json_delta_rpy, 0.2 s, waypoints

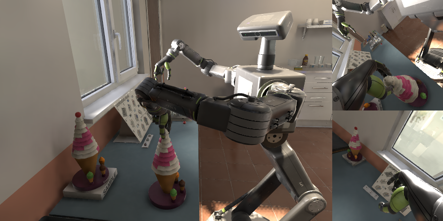R 474 -344 414, 0 18 -98, 100 10 1, 38, tips 16 10 124, 15 83 125, 6 43 74, -10 40 66, -22 39 60. L 454 172 302, 1 0 -100, 25 97 0, 24, tips 17 -28 124, 24 -67 125, 6 -68 125, -10 -43 56, -22 -41 51. Base. Camera 423 848 648, 3 -94 -35, -100 -2 -4

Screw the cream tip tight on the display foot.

{"right": {"position": {"x": 0.1, "y": -0.1, "z": -0.1}, "grip": 0.40, "thumb": {"thumb_x": 0.0, "thumb_y": 0.1, "thumb_z": 0.0}, "middle": {"middle_x": 0.0, "middle_y": 0.3, "middle_z": -0.3}, "ring": {"ring_x": 0.0, "ring_y": 0.0, "ring_z": -0.5}, "little": {"little_x": 0.4, "little_y": 0.2, "little_z": -0.5}}, "left": {"position": {"x": -0.2, "y": -1.1, "z": 0.1}, "rotation": {"roll": 0.0, "pitch": 0.6, "yaw": -24.8}, "grip": 0.10, "thumb": {"thumb_x": -2.0, "thumb_y": -13.3, "thumb_z": -3.8}, "index": {"index_x": -1.5, "index_y": 4.9, "index_z": -1.2}, "middle": {"middle_x": -0.2, "middle_y": 6.9, "middle_z": -2.2}, "ring": {"ring_x": -0.1, "ring_y": 0.2, "ring_z": 0.0}, "little": {"little_x": 0.3, "little_y": 0.0, "little_z": 0.0}}, "base": {"forward": 0.1, "left": 0.0, "turn_left": 0.0}}
